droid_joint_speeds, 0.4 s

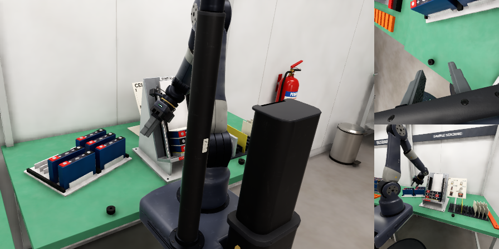R joints 21 21 113 42 68 -79, 367 29 224, 3 65 -76, 56 -64 -53, 42. Torso joints 506. Base. Camera -506 548 704, 71 -58 -40, -60 -80 8

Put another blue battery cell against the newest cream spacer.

[-0.55, 0.10, -0.22, -0.20, -0.20, 0.00, 0.62, 0.000, 0.000, 0.000, 0.000]
